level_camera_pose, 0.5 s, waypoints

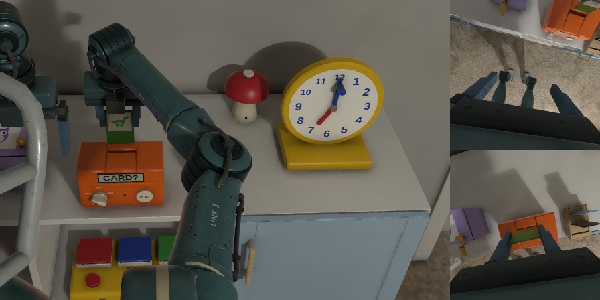R -159 747 917, -2 97 26, 100 0 9, 53. L -271 639 705, 0 100 0, 100 0 9, 110. Camera 929, 4 66 75, 100 -6 0
R460687479498597526600500509053 L432660426500600500600500509110

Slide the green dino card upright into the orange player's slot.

R460688479498597526600500510043
